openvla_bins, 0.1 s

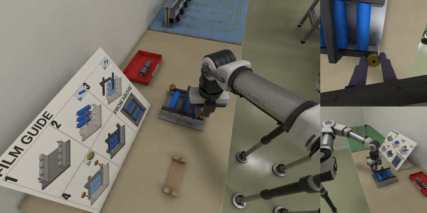R 151 27 578, 4 56 82, 100 -1 -4, 26. Base. Camera 576, -4 -56 -82

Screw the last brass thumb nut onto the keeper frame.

128 129 129 128 128 128 1 128 128 128
